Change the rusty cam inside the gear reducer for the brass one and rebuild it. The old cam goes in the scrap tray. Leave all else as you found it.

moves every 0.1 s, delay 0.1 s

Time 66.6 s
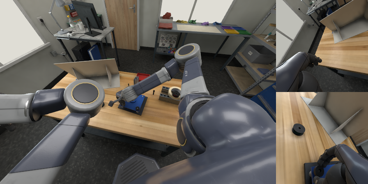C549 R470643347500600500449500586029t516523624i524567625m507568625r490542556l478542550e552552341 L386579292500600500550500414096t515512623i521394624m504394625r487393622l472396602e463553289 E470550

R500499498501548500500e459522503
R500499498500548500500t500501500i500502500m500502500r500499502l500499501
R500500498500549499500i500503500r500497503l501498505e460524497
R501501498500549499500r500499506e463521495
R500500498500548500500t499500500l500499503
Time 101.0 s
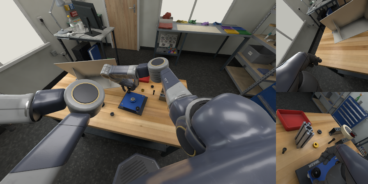C549 R481638375500600500597500526045t515516624i524576625m506576625r490540566l479539559e524566341 L386579291500600500550500414096t515512623i521394624m504394625r487393622l472396602e463554289 E470550

R500506499501500501500t500505500i500496500m500496500
R500510498t500505500
R500511499t500505500i500496500m500496500
R500507499t500504500i500496500m500496500
Rt500504500i500496500m500496500
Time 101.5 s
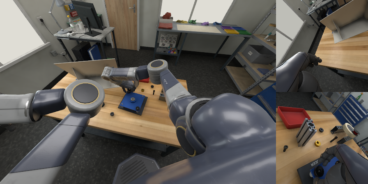C549 R481642375500600501597500526035t515522624i524572625m506572625r490540566l479539559e524569340 L386579291500600500550500414096t515512623i521394624m504394625r487393622l472396602e463554289 E470550

Rt500504500i500496500m500496500
Rt500504500i500496500m500496500
Rt500505500i500496500m500496500
Rt500500499i500496500m500496500
Rt500499499i500496500m500496500
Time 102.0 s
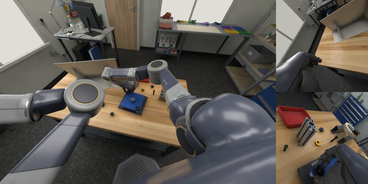C549 R481643375500600501597500526024t515526625i524565625m506565625r490540566l479539559e523569340 L386579291500600500550500414096t515512623i521394624m504394625r487393622l472396602e463554289 E470550

Ri500496500m500498500
Ri500496500m500501500
Rt501505500i499500500m500499500
Rt501512498i499497499m500495498r500500498l500500498
Rt501513497i499496498m500494498r500500497l501500497
R500499498t501509498m500496498r500500497
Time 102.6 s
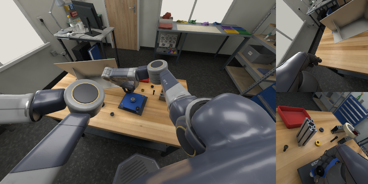C549 R481643375500600501597500526022t515527624i524563625m506564625r490540565l479539558e524569340 L386579291500600500550500414096t515512623i521394624m504394625r487393622l472396602e463554289 E470550

Rt501510498m500495498r500500497l501501497
Rr500500497
Ri499495499r500500497l500500498
R501499499500492500500r500500497l500500498
R501499499500477500500e513492504
